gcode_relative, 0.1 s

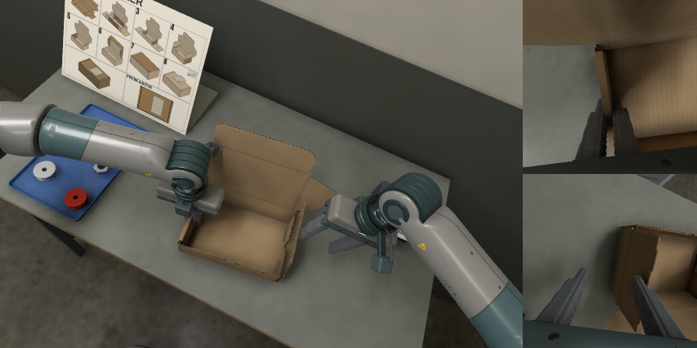R 537 -321 134, 2 26 -97, 6 96 26, 65. L 554 -39 33, 1 1 -100, -7 -100 -1, 9. Camera 266 -156 806, 51 -2 -86, 20 -97 14

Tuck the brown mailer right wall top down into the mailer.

T1 G91 G1 X0.0 Y0.0 Z0.0 A0.0 B0.0 C0.0 S64.7
T2 G91 G1 X0.0 Y0.0 Z0.0 A0.0 B0.0 C0.0 S1.4
